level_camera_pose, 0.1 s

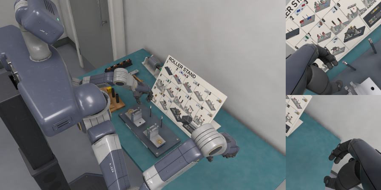R 250 762 461, 0 100 0, 79 0 61, 37, tips 15 21 124, 24 73 125, 6 73 125, -10 41 66, -22 39 59. L 5 984 920, 1 100 0, -88 1 -48, 34, tips 15 -23 124, 23 -71 126, 6 -71 125, -10 -40 66, -21 -39 60. Base. Camera 1130, 0 71 70, 100 0 0
R562690365500600500579500561037t500500500i500500500m500500500r500500500l500500500 L501746480501600500412501452034t500500500i500500500m500500500r500500500l500500500 B500500500

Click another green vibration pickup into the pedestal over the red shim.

R563691365500600500579500561037m501499500 L495744492501600501406501467034m500500501
